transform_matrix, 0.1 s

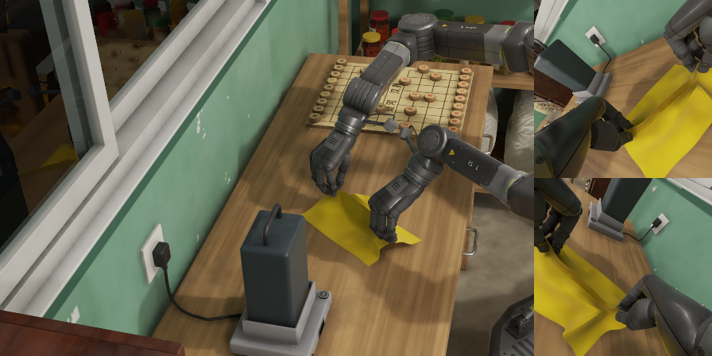R 562 -333 51, 3 1 -100, 97 23 3, 0, tips 12 36 125, 17 50 125, 5 49 126, -12 47 122, -28 49 109. L 549 -152 52, 3 -1 -100, -99 10 -3, 0, tips 17 -37 126, 27 -50 126, 5 -51 126, -13 -47 122, -27 -49 109. Camera 1343 969 1153, -35 -74 -57, -88 47 -7
right matrix: -0.232 0.972 0.032 0.562 0.973 0.231 0.013 -0.333 0.005 0.034 -0.999 0.051; gripper: 0.000; thumb: 0.012 0.036 0.125; index: 0.017 0.050 0.125; middle: 0.005 0.049 0.126; ring: -0.012 0.047 0.122; little: -0.028 0.049 0.109
left matrix: -0.100 -0.994 0.032 0.549 -0.995 0.100 -0.010 -0.152 0.007 -0.033 -0.999 0.052; gripper: 0.000; thumb: 0.017 -0.037 0.126; index: 0.027 -0.050 0.126; middle: 0.005 -0.051 0.126; ring: -0.013 -0.047 0.122; little: -0.027 -0.049 0.109

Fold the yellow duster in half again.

right matrix: -0.214 0.975 0.059 0.572 0.977 0.214 0.013 -0.335 0.001 0.060 -0.998 0.078; thumb: 0.018 0.064 0.115; index: 0.019 0.035 0.120; middle: 0.005 0.042 0.123
left matrix: -0.083 -0.995 0.060 0.559 -0.997 0.083 -0.006 -0.148 0.001 -0.061 -0.998 0.079; thumb: 0.018 -0.064 0.115; index: 0.020 -0.037 0.120; middle: 0.005 -0.042 0.122; little: -0.027 -0.050 0.109
